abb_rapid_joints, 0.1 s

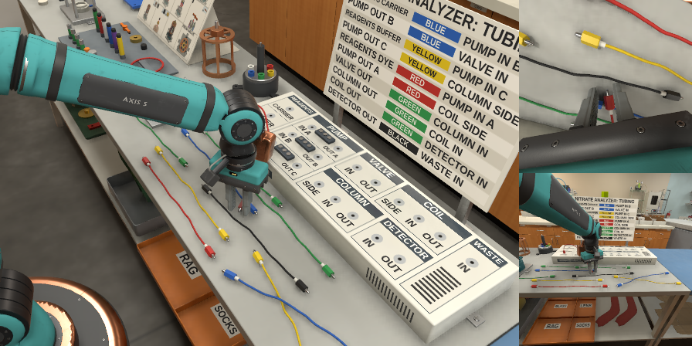R joints 24 -2 116 -2 67 -50, 552 -229 22, -3 -1 -100, -44 90 0, 24. Camera 105 -848 769, 48 59 -65, 78 -63 0
MoveAbsJ [24.4,-1.6,116.3,-1.6,66.6,-49.7], vmax, fine, tool0;
g_MoveTo 23.6;

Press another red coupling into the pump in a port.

MoveAbsJ [22.5,-0.2,115.2,-3.7,68.1,-46.9], vmax, fine, tool0;
